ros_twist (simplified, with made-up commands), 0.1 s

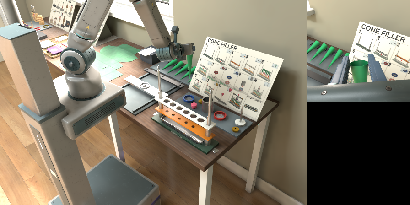R 493 -240 295, 92 17 -35, 26 -93 24, 34. Base. Camera -470 -913 832, 59 57 -58, 66 -75 -7

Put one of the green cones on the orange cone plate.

twist: {linear: {x: -0.169, y: -0.171, z: 0.012}, angular: {x: 0.40, y: -0.45, z: -0.20}}
gripper: {position: 0.030}
cmd_vel: {linear: {x: 0.000, y: 0.000}, angular: {z: 0.00}}
